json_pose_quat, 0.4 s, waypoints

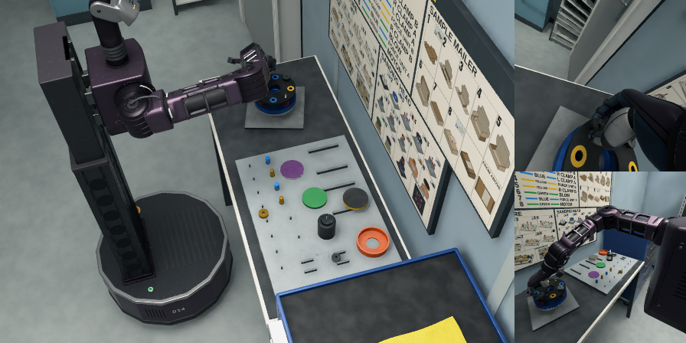R 489 134 117, -1 0 -100, 59 81 -1, 17, tips 13 24 104, 20 53 106, 5 55 105, -9 34 51, -18 33 46. Base. Camera 129 -1400 1577, 12 61 -78, 96 -28 -7
{"arm": {"position": [0.489, 0.134, 0.117], "rotation": [0.004, -0.311, -0.950, 0.003], "gripper": 0.017, "thumb": [0.013, 0.024, 0.104], "index": [0.020, 0.053, 0.106], "middle": [0.005, 0.055, 0.105], "ring": [-0.009, 0.034, 0.051], "little": [-0.018, 0.033, 0.046]}, "base": [0.000, 0.000, 0.000]}

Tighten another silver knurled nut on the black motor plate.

{"arm": {"position": [0.490, 0.134, 0.117], "rotation": [0.003, -0.586, -0.810, -0.001], "gripper": 0.003, "thumb": [0.014, 0.041, 0.099], "index": [0.019, 0.043, 0.103], "middle": [0.005, 0.046, 0.101], "ring": [-0.009, 0.035, 0.049], "little": [-0.018, 0.034, 0.044]}}
